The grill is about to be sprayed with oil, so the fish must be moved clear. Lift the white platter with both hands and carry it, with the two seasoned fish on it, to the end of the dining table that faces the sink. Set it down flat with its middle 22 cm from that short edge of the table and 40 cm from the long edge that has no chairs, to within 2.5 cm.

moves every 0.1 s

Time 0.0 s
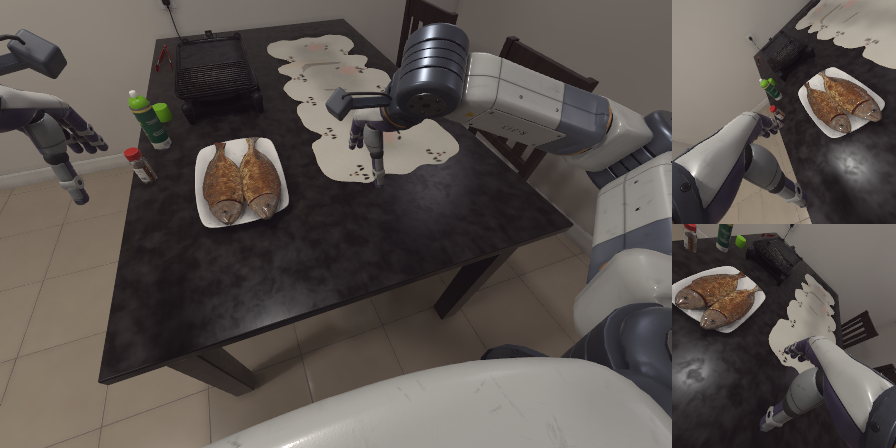C552 R515582351500600499468501595096t515488623i521606624m504606625r487607622l472604602e603557321 L411564327499600500531500405096t515512623i521394624m504394625r487393622l472396602e370563255

Rt500501500i500499500m500499500r500499500l500499500 Lt500499500i500501500m500501500r500501500l500501500
R499500501499503502500t500504501i500495501m500495500r500495500l500497502 L499501501500497498500t500496501i500505501m500505500r500505500l500503502e500497500
R499501503497508504500t500505501i500493501m500494500r500494500l500496502 L498501503500492495500t500495501i500507501m500506500r500506500l500504502e498493498
R495503509495512506500t500508501i500493501m500488500r500488500l500493504 L496504509500488492500t500492501i500507501m500512500r500512500l500507504e498491498
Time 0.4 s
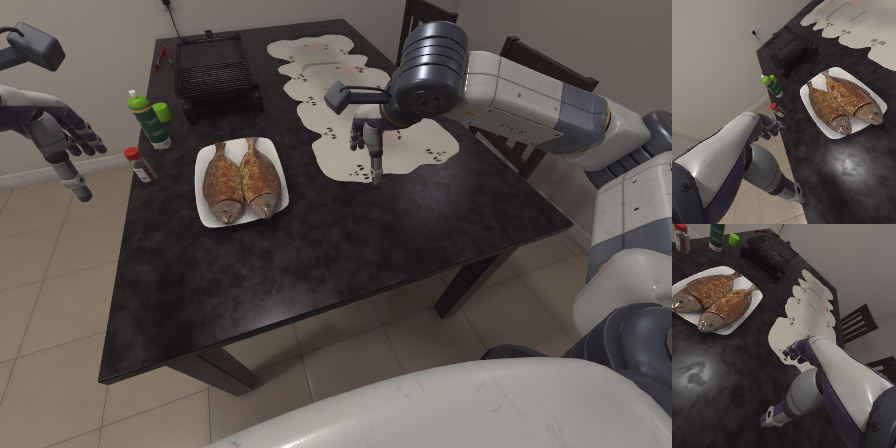C552 R514582352496600497475502597092t515492624i521599625m504601625r488601622l472601604e603557321 L411564328504600500538499408092t515508624i521401625m504399625r487399622l472399604e370562255

R489505516494515507500t500508500i500493500m500488500r500489500l500493503 L494508517500485491500t500492500i500507500m500512500r500511500l500507503e498491499
R482509524494516508500t500512500i500488500m500488500r500488500l501494503 L492513526500484490500t500488500i500512500m500512500r500512500l501506503e502497505
R477512530494516508500t500512500i500489500m500494500r500489500l501493503 L490517532500484489500t500488500i500511500m500506500r500511500l501507503e507504512
R474513533494516508500t500513500i500489500m500488500r500488500l500489502 L490521536500484489500t500487500i500511500m500512500r500512500l500511502e510510516
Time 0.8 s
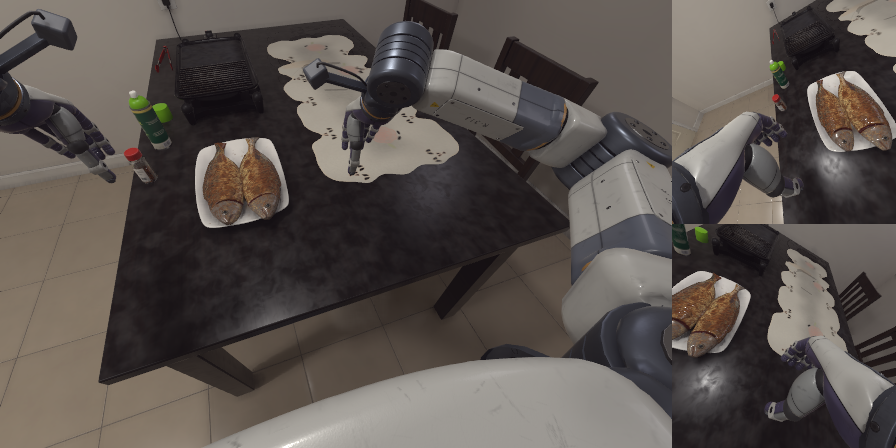C552 R506586362483598490497510599065t515507624i521586626m504587625r488585622l473592608e596560325 L408570339518598502557491418065t515493624i521414626m504413625r488415622l473408608e371561257

R473514534494516509500t500512500i500489500m500488500r500489500l500489501 L489523537501484490500t500488500i500511500m500512500r500511500l500511501e510511515
R473514534494516509500t500511500i500489500m500488500r500488500l500488500 L489523536501484490500t500489500i500511500m500512500r500512500l500512500
R474515534494517509500t500510500i500488500m500488500r500494500l500488500 L489524536501483490500t500490500i500512500m500512500r500511500l500512500
R474516533495517508500t500509500i500488500m500488500r500488500l500487500 L489526535501483490500t500491500i500512500m500512500r500512500l500513500
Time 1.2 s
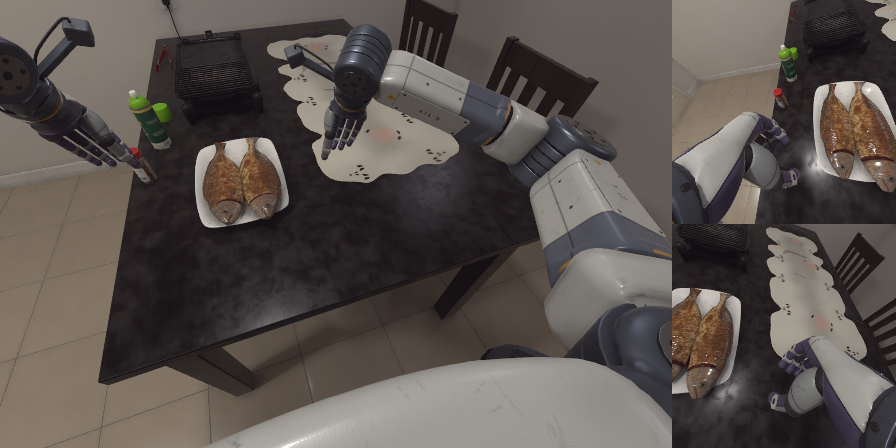C552 R495591376468594487518520596036t515520624i521572626m504571626r488573622l472575609e583564331 L404579354531595508572482433036t515480624i521428626m504429626r488429622l472425609e375565264

R474518533495516508500t500509500i500488500m500489500r500489500l500488500 L489528534501483490500t500491500i500512500m500511500r500507500l500512500
R475519532494516508500t500510500i500494500m500494500r500494500l500495500 L490529533500484490500t500490500i500506500m500506500r500505500l500505500
R476520531494517509500t500503499i500497499m500498499r500496500l500496500 L491529532500484490500t500497499i500503499m500502499r500504500l500504500
R476521531495517509500t501514496i500490497m500494498 L491531530501484490500t501486496i500510497m500506498r500503500
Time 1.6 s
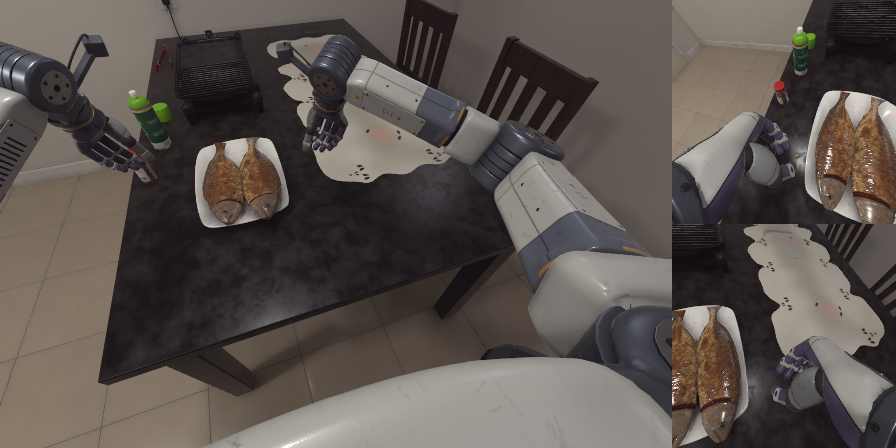C552 R484599389455588487537531588019t515529624i521563625m504563625r488563622l472566609e570568334 L400591368542589516582470451018t515471624i521437625m504437625r488437622l472434609e382570270

R476521530495516508500t500503499i500497499m500498499 L491532528501484490500t500497499i500503499m500502499
R476522529494516508500t501513497i500494498m500497499 L491533528501483490500t501487496i500506498m500503499
R477524529494516508500t499496502i500504501m500502501 L492534528500483490500t499504502i500496501m500498501
R478526529494517509500t500502500i500499500m500499500 L494534526500484490500t500498500i500501500m500501500
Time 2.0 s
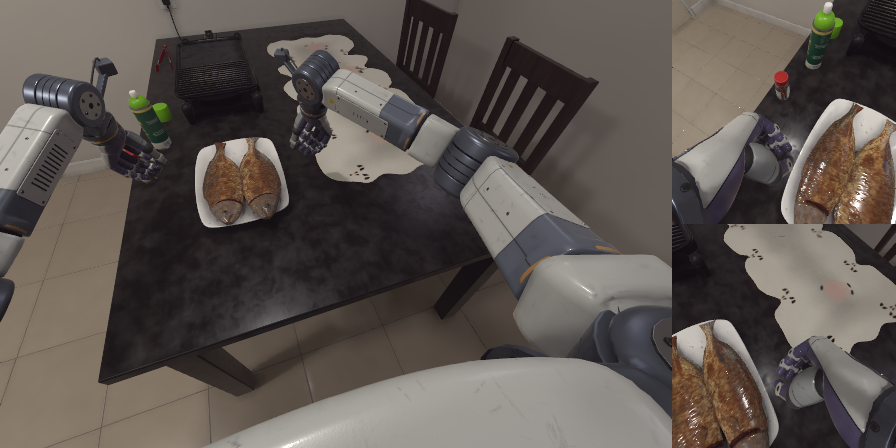C552 R474609402443581491551544574008t515536623i521559624m504560624r488562622l472565609e556571335 L397605380550582527586457471008t516464623i521441624m504440624r488438622l472435609e389574277

R479525527495517509500t499494502i500505502m500502501 L495534524501484490500t499507503i500495502m500498501
R481524524495517509500t500496501i500503501 L495532520501483490500t500496499i500502500m500501500
R484521519495516508500 L495528516501483490500t500504501i500497501m500498501
R488517514494516508500 L497522511500483490500
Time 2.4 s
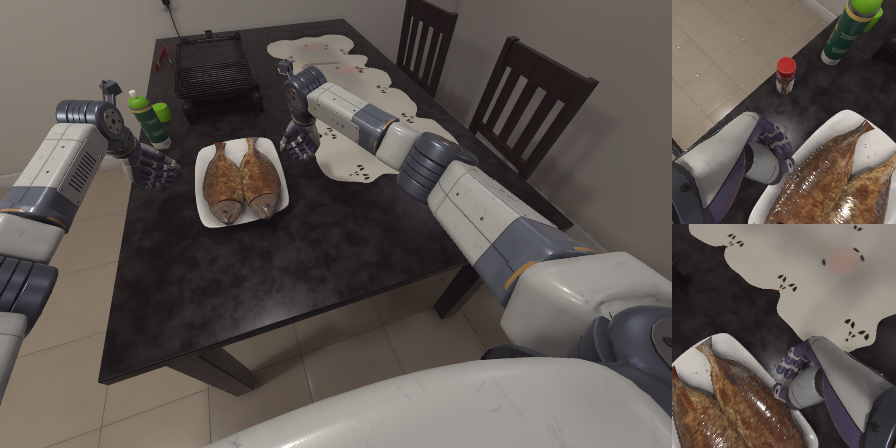C552 R467618411432573499560556557014t515532624i521562625m504562625r488562622l472565609e541572334 L395617388554574539583445491011t515465623i521440625m504439625r488438622l472435609e398576283

R492512510494517508500 L498517507500484490500
R496508506495515507500 L499510504500486492500
R498504503497511505500 L499505502500489494500e501499501
R499502501498506504500 L500502501500493496500
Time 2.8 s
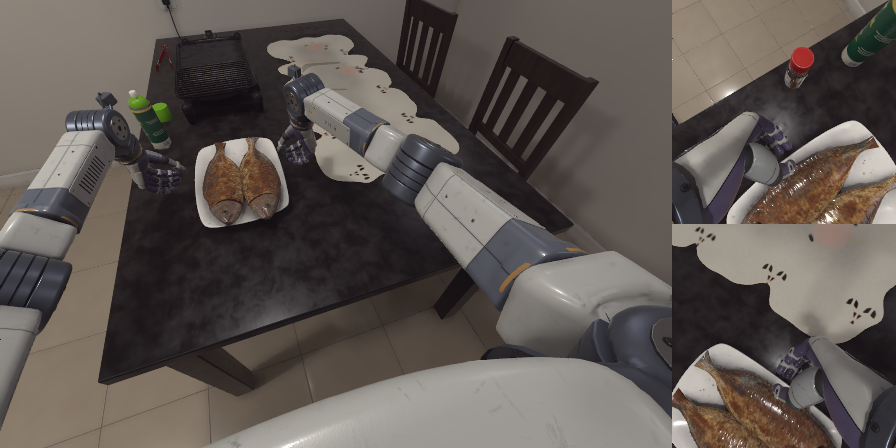C552 R465621414426567508564565541015t515532624i521562625m504562625r488562622l472565609e535572333 L395621390554568549577436505015t515468624i521438625m504438625r488438622l472435609e401577285

R500500500499503502500
R500500500
hold
hold
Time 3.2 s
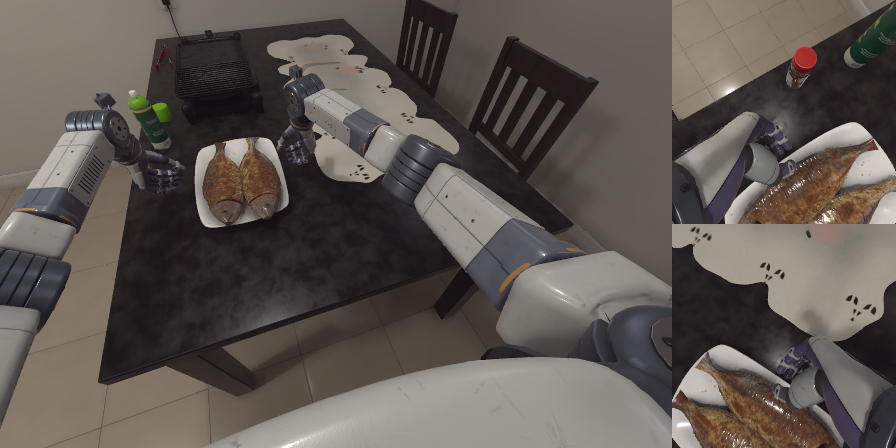C552 R465621414426566509564566540015t515532624i521562625m504562625r488562622l472565609e535573333 L395621390554568550576435506015t515468624i521438625m504438625r488438622l472435609e401577285

R501509499498505503500 L501508500500495496500
R502518498496511506500 L501516499500489493500
R502526498494514507500 L502525499500486491500
R499527499495514507500 L502526500500486491500
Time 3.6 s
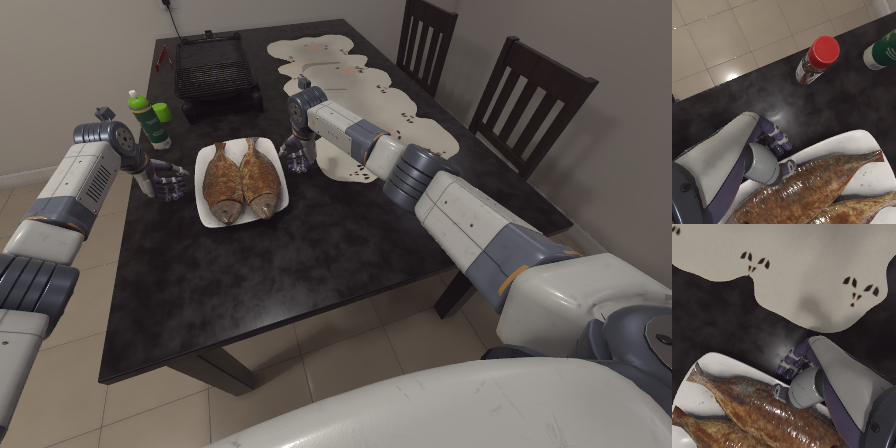C552 R465628414423561516563573527015t515532624i521562625m504562625r488562622l472565609e535576332 L395628390552563558568428517015t515468624i521438625m504438625r488438622l472435609e402580284

R496523498497509504500 L504523500500491494500
R493516497 L506515502
R490508496 L510509503
R487505495i500499500r500498500l500497500 L514505505t500499500r500502500l500503500
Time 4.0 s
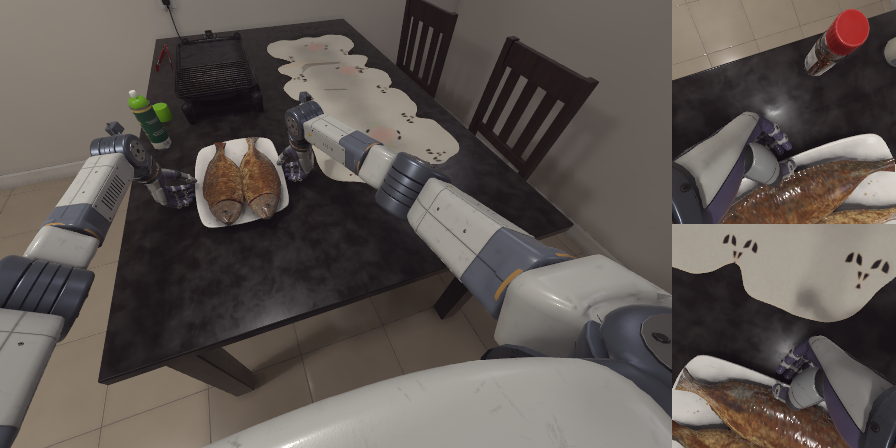C552 R462634413422560520563575522015t515532624i521562625m504562625r488562622l472565609e532579331 L397633391551561561564426521015t515468624i521438625m504438625r488438622l472435609e405583285

R484503495t500506498i500497499m500499499 L516502505t500494499i500503499m500502499
R486502496t500502500i500498500m500498500 L515501505t500497500i500502500m500503500
R491501497t501508498i500496499m500498500r500496500l500496500 L510501503t500493498i500504499m500502499r500503500l500503500
R495499498t501515495i499490497m500496499 Lt501487495i499509497m500504498r500504500l500504500
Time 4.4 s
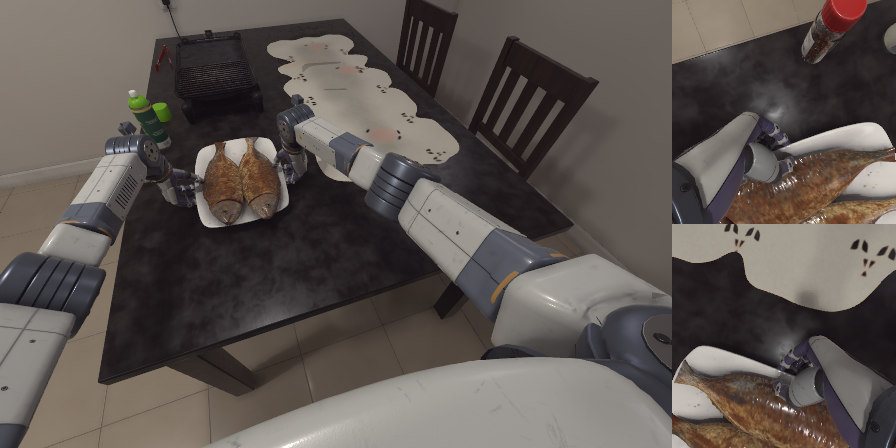C552 R458635411423560520563574522010t516537623i521562626m504561625r487560622l472561609e528578329 L403635392551561560564426521010t515464623i521438626m504439625r488440622l472439609e408583286

Rt502522491i499485495m500493497 Lt502483494i499513496m500506498r500505500l500504500
Rt501513495i499488496m500495498r500496498l500498500 Lm500506498r500504499
Rt502517491i499484494m500493497r501494498 Lt502483491i499517493m500507497r501505498
Rt503522488i499481492m501492496 Lt503478487i499519492m501509496r501506497l501503499
R497493498i499480492m501491496r501495498l501497499 L502493500t503477487i499520492
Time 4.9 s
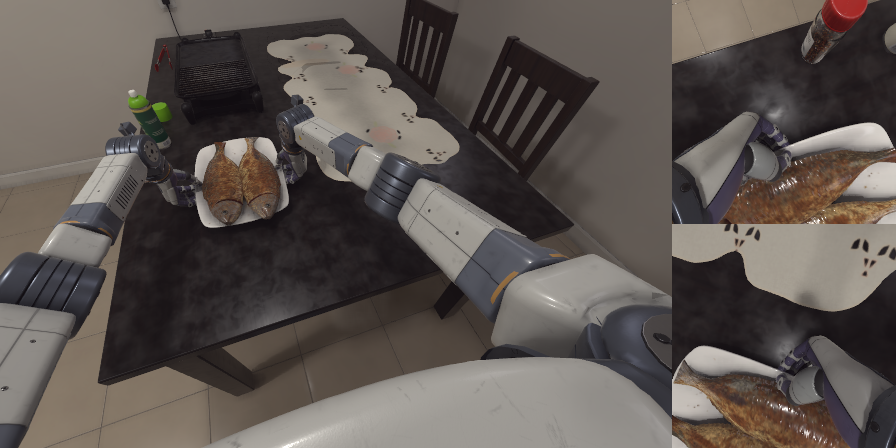C552 R458635411423560520563574522000t516546620i520560625m504559624r488557622l472558609e528578329 L403635392551561560564426521000t516454620i520440625m504441624r488443622l472442609e408583286

R497488498t503522488i500480492r500494498 L502487500t503478488i500520492m501509496
R497479498 L502478500i501521492m500510496
R497470498t503522488m500490496 L502469500
R498466498500500502500 L503466500
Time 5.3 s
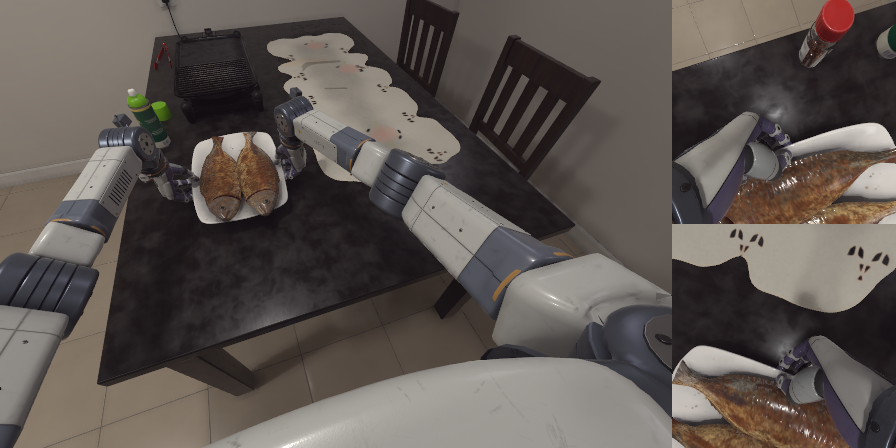C552 R458630410423561520564574522000t517547620i522560626m504559625r487558623l472559609e530577329 L403629392551562560564427521000t517453620i524440626m504441625r488442622l472441609e406582284

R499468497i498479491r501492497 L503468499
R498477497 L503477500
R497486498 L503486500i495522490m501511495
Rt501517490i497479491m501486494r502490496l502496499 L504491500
